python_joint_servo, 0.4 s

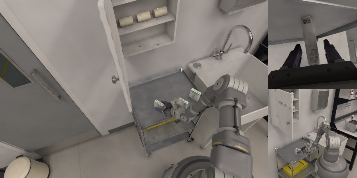R joints 87 85 19 100 -60 -48 -15, 364 -421 73, 86 -24 -45, 28 96 0, 60. Torso joints 353. Camera 188 97 997, 36 -50 -79, -88 -45 -12
arm.servo_j([1.520, 1.488, 0.337, 1.737, -1.051, -0.830, -0.256])
arm.gripper.move(0.060)
torso.move(0.353)

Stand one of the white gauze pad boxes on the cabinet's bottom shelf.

arm.servo_j([1.520, 1.489, 0.337, 1.736, -1.052, -0.829, -0.255])
arm.gripper.move(0.031)
